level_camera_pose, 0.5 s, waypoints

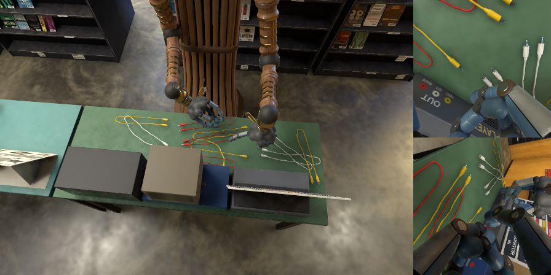R 33 1136 607, 80 46 -37, -6 -56 -83, 0, tips 0 15 156, 19 0 179, 0 -24 111, -20 0 179. L 232 1166 491, 2 100 -4, 16 4 99, 0, tips 0 -14 159, 141 0 161, 0 24 113, -20 0 179. Base. Camera 2061, -2 91 41, 100 3 0
R508784402580546463494444417000t500500500i500500500m500500500r500500500 L558792373502600496516504599000t500500500i500500500m500500500r500500500 B500500500

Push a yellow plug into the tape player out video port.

R509784405581537455477449417000t500504493m500498502 L553791376500600500515500599000t500496497m500502501
